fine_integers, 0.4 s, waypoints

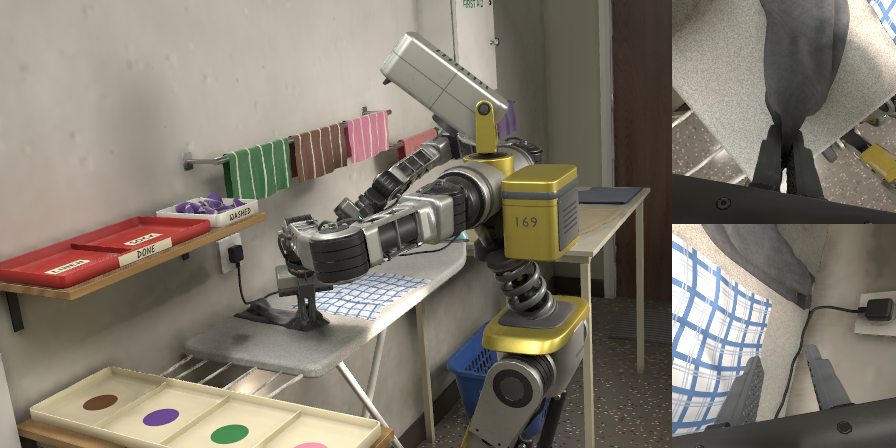R 473 -18 1008, 57 48 -67, 51 43 74, 40. L 345 279 956, 21 -23 -95, -76 -65 0, 7. Base. Camera -568 1483 1513, 55 -80 -24, -84 -54 -10
47306,-1751,100797,10912,23532,10461,4034,34538,27873,95633,27105,-12452,4351,687,0,0,0

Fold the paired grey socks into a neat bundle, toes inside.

47302,-1753,100783,10912,23536,10463,4034,36008,25932,98530,27996,-11090,4001,711,0,-1,-5
